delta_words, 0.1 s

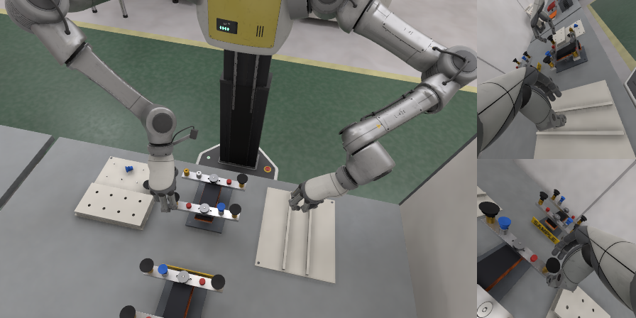R -152 726 398, 2 100 3, 1 3 -100, 44, tips 14 21 134, 26 81 136, 7 80 135, -11 43 71. L 240 726 388, 0 100 0, 98 0 18, 40, tips 14 -23 134, 26 -79 135, 7 -79 135, -11 -43 71. Base. Camera 860, 4 80 60, 100 -5 0

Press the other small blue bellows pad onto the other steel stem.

R right 1 up 17 tipaway 0 open 1t500500500i500500500m500500500r500500500 L right 0t500500500i500500500m500500500r500500500 B500500500
